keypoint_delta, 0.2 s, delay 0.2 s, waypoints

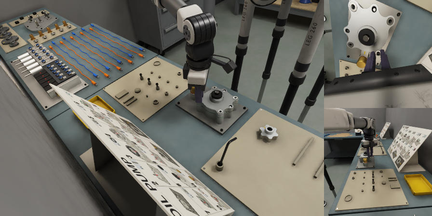R 61 462 494, 0 100 0, -27 0 -96, 15. Base. Camera 527, -9 71 70, 99 13 0

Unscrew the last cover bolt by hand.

R500500500522500481478500519 B499500500
